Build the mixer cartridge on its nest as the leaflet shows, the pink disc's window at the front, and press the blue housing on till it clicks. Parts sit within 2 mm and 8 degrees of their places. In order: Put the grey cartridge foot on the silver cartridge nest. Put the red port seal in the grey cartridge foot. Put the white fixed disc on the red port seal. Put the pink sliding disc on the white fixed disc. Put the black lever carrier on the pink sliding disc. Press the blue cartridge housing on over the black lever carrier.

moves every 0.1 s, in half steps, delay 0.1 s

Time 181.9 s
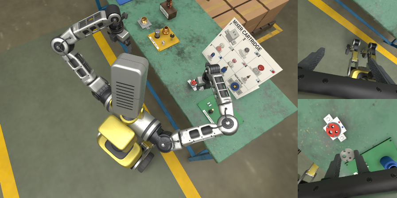C569 R583747367500600500598500522033e590691295 L464695403500600500579500438110e399667385

R477500540502468500500
R479504540500470500500
R479510540500472500500
R480516538500476500500
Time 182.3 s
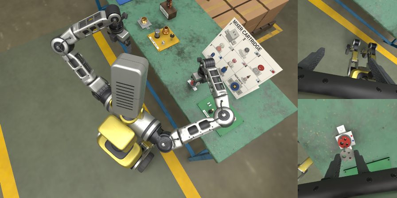C569 R578748376500600500590500544033e588692304 L464695403500600500579500438110e399667385

R489520521500486500500e491502523
R496522507
R498512500502500500500
hold
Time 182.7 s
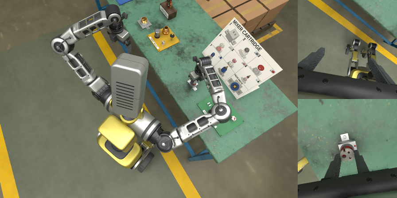C569 R576752379500600500587500550033e587693308 L464695403500600500579500438110e399667385

R502500500
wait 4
R500502500
R500504500
R500506500
